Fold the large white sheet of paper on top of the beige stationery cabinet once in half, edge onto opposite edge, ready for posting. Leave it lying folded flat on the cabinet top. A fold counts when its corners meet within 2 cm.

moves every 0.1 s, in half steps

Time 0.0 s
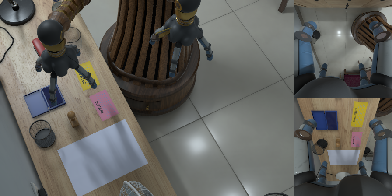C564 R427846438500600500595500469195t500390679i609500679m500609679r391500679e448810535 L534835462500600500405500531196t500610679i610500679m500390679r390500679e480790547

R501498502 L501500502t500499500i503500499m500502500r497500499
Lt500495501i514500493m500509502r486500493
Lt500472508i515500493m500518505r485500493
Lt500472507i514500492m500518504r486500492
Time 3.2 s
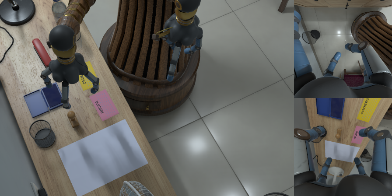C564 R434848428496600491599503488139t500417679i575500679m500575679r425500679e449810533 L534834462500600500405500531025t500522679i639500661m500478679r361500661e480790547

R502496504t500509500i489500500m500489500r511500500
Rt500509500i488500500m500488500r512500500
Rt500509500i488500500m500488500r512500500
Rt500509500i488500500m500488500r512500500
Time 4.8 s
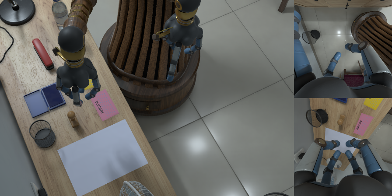C564 R444841416498598481600502499032t500473679i525500679m500525679r475500679e447807529 L534834462500600500405500531025t500522679i639500661m500478679r361500661e480790547

R547468451487486500500t500501500i498500500m500498500r502500500e492486473
R551466449485484501500t500503499i496500498m500496498r504500498e491484471
R553466448483482501500t500512495i487500492m500487492r513500492e489484472
R557462448483482501500t500500501i503500501m500503501r497500501e486482471
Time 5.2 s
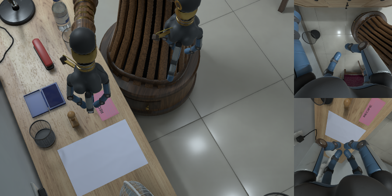C564 R455834403499595470599504511013t500481675i514500674m500514674r486500674e445804523 L534835462500600500405500531025t500522679i639500661m500478679r361500661e480790547

R557462448483482501500t500499501i500500501m500501501r500500501e485480469
R558462450482480500500t500503498i494500497m500494497r506500497e483478468
R560464454483480501500t500499501i505500502m500505502r495500502e479478470
R559468456483480501500t500498502m500507503e478476468
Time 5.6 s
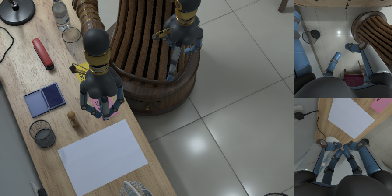C564 R468826392503591459596508525017t500479677i516500675m500517676r484500675e442799516 L534835462500600500405500531025t500522679i639500661m500478679r361500661e480790547

R558472459483478501500i510500505r490500505e477476471
R555476463484478503500e473476471
R551482467487480504500e471476472
R545488474488480503500e469474473
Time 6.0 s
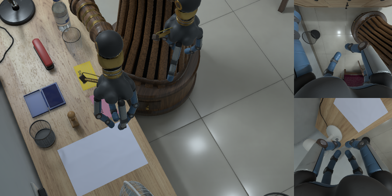C564 R480822383506587451591515538027t500477679i523500679m500523678r477500679e437794510 L534835462500600500405500531025t500522679i639500661m500478679r361500661e480790547

R540496477488480503500e466474476
R535502481489480505500e465474477
R526510485492480506500e466474479
R519516489494482505500e464474480
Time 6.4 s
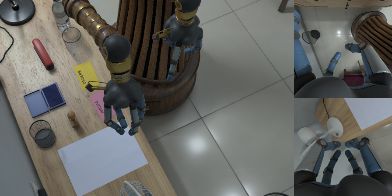C564 R487824378509584446584522550027t500477679i523500679m500523678r477500679e430788505 L534834462500600500405500531025t500522679i639500661m500478679r361500661e480790547

R510524493494484505500e461474483
R502530495495486507500e462474485
R495534498497486508500e462474485
R487538500499488507500e463476487
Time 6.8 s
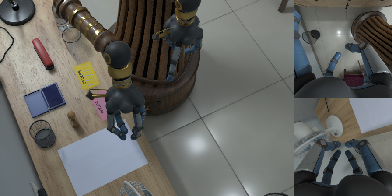C564 R487831377510583445576529557027t500477679i523500679m500523678r477500679e422783501 L534835462500600500405500531025t500522679i639500661m500478679r361500661e480790547

R479542503501490506500e464476489
R473544504501490506500e464476490
R468542507501492506500e465478492
R466542507501492506500e468478493
